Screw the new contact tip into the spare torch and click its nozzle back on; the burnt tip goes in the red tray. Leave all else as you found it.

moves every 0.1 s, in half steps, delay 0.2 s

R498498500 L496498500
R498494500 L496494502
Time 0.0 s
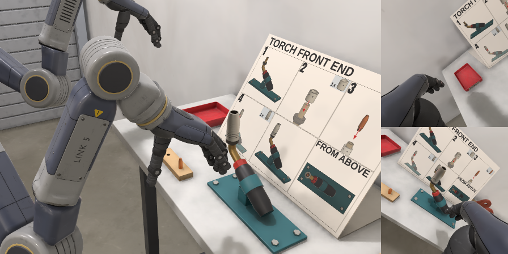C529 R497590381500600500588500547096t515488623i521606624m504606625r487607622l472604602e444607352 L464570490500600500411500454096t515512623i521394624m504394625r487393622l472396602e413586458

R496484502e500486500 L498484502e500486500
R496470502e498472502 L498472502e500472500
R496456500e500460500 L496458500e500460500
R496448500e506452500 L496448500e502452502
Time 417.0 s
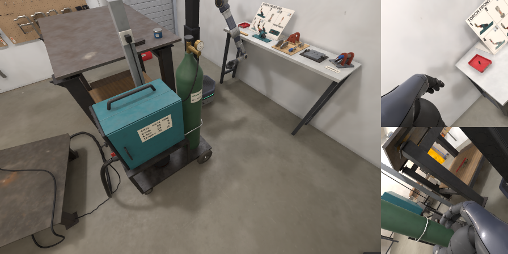C552 R604739643469509405409524533041t515519624i524574625m506574625r490540566l478539560e607667683 L588620849500600500409500460096t515512623i521394624m504394625r487393622l472396602e585609784

R504498504501498492500
R511498509502496484500
R517496510503496478500
R519496512503494474500e497472459
R522494515503492472500
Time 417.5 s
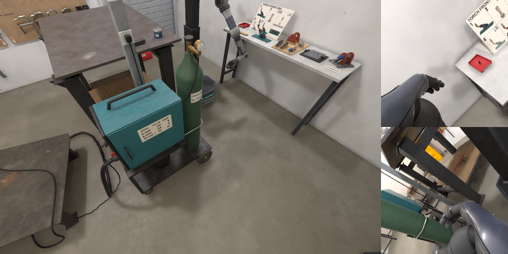C552 R605740644471511405410529531041t515519624i524574625m506574625r490540566l478539560e607665679 L588620849500600500408500460096t515512623i521394624m504394625r487393622l472396602e585609784

R526494517503492470500
R528494517504494468500
R528494515504494466500
R528496517502492468500
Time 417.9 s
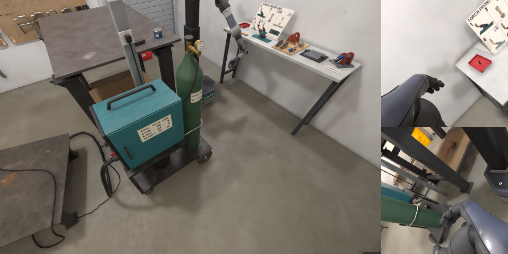C552 R611739647479519404416547528041t515519624i524574625m506574625r490540566l478539560e605659670 L588620849500600500409500460096t515512623i521394624m504394625r487393622l472396602e585609784

R526498521502492468500
R526498521504492468500
R526498517504492468500
R526498515504492468500
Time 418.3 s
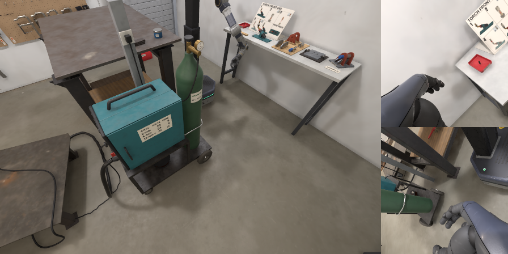C552 R618739651490525404429566525041t515519624i524574625m506574625r490540566l478539560e603655664 L588620849500600500409500460096t515512623i521394624m504394625r487393622l472396602e585609784

R526496515504492468500
R526496517504492468500
R526496517504492468500e499488488
R526498517503492470500e499490490
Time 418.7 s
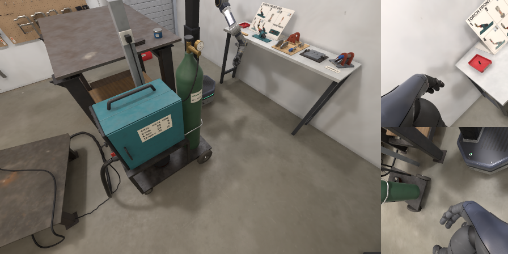C552 R625739655502529404445580523041t515519624i524574625m506574625r490540566l478539560e601652660 L588620849500600500409500460096t515512623i521394624m504394625r487393622l472396602e585609784

R528500517503492470500
R528498517504492468500
R526496515504492468500
R522496515501492470500
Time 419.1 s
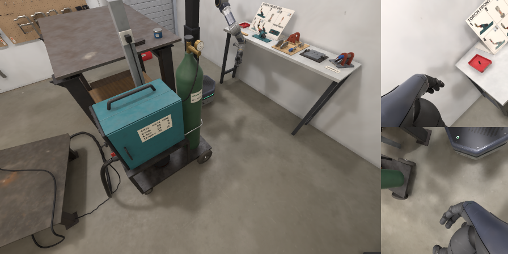C552 R632739658515530406464590523041t515519624i524574625m506574625r490540566l478539560e600650658 L588620849500600500408500460096t515512623i521394624m504394625r487393622l472396602e585609784

R520498514501492472500
R517500512503494478500
R513498508502496484500
R506498505501496490500
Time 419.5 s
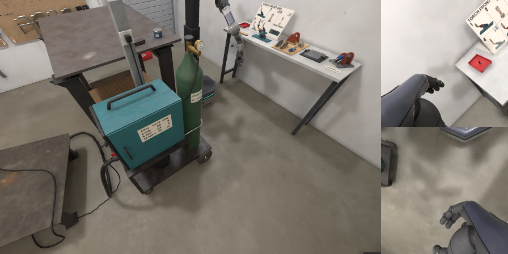C552 R638738662527527408484596524041t515519624i524574625m506574625r490540566l478539560e598650656 L588620849500600500409500460096t515512623i521394624m504394625r487393622l472396602e585609784

hold
R498498500500500500500
hold
hold
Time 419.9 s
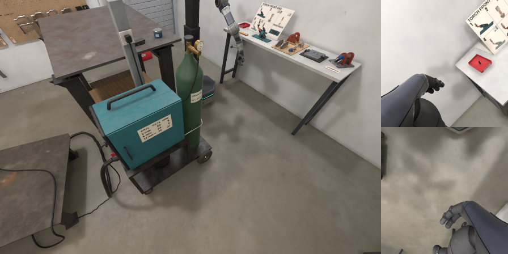C552 R640738663531526409491597524041t515519624i524574625m506574625r490540566l478539560e597650656 L588620849500600500409500460096t515512623i521394624m504394625r487393622l472396602e585609784

B500500499
B499502493
B497506481
B494511467
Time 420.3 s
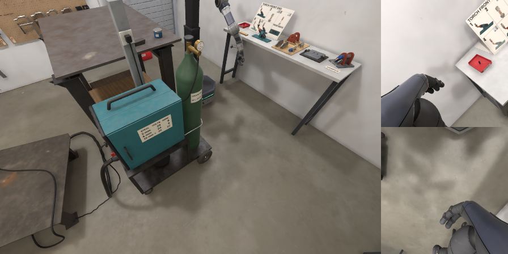C552 R640738663530526408491597524041t515519624i524574625m506574625r490540566l478539560e597650656 L588620849500600500408500460096t515512623i521394624m504394625r487393622l472396602e585609784

B493515455
B491519445
B490522436
B490523430
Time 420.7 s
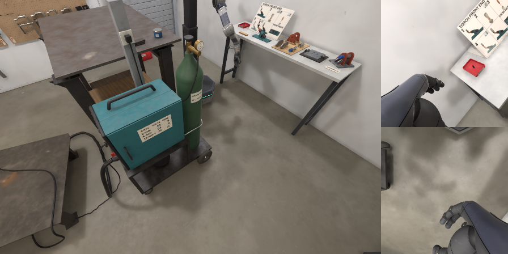C552 R628738655522526406493597525041t515519624i524574625m506574625r490540566l478539560e584650652 L593620845500600500405500468096t515512623i521394624m504394625r487393622l472396602e584609781

B490524427
B489525426
B489524428
B490522434
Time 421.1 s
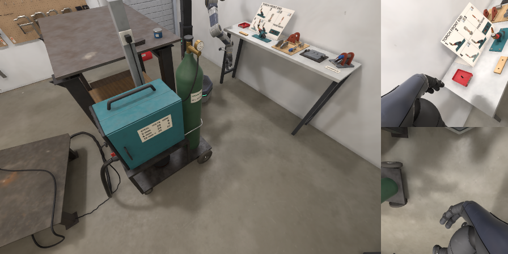C552 R593738640499526403499597526041t515519624i524574625m506574625r490540566l478539560e554650648 L604620834500600500400500492096t515512623i521394624m504394625r487393622l472396602e581609774

B491519441
B492516451
B494513462
B496508475
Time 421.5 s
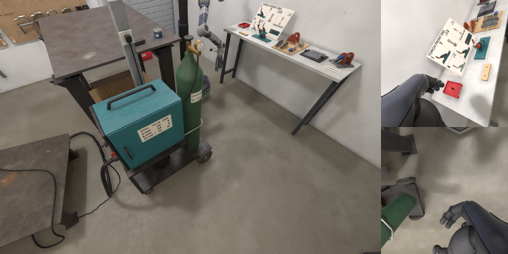C552 R563738635481526405504597526041t515519624i524574625m506574625r490540566l478539560e525650650 L611620822500600500401500511096t515512623i521394624m504394625r487393622l472396602e577609768

B498503488
hold
hold
hold
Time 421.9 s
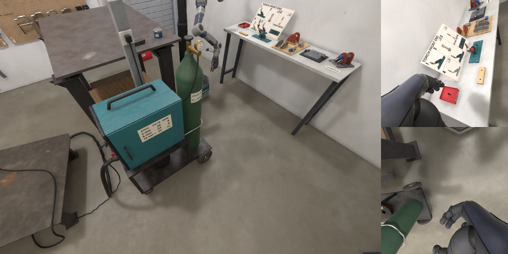C552 R553738634475526407506597525041t515519624i524574625m506574625r490540566l478539560e513650653 L613620818500600500402500517096t515512623i521394624m504394625r487393622l472396602e574609765

hold
L495500506
hold
hold
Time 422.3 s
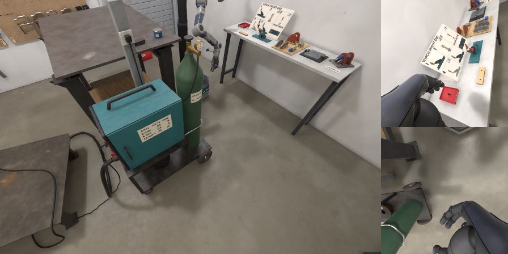C552 R553738634475526407506597525041t515519624i524574625m506574625r490540566l478539560e513650653 L613620818500600500402500517096t515512623i521394624m504394625r487393622l472396602e574609765

hold
B500500499
B499502494
B497505485
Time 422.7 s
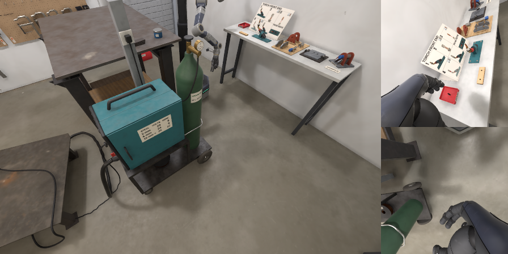C552 R553738634475526407506597525041t515519624i524574625m506574625r490540566l478539560e513650653 L613620818500600500402500517096t515512623i521394624m504394625r487393622l472396602e574609765

B496509476
B495511468
B493514460
B492517452
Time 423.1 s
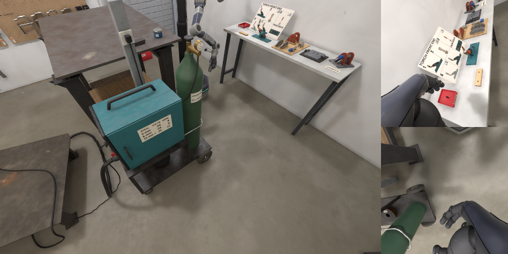C552 R544738634470526408507597525041t515519624i524574625m506574625r490540566l478539560e507650654 L614620815500600500403500523096t515512623i521394624m504394625r487393622l472396602e573609764

B491519445
B490521439
B489523434
B489525429
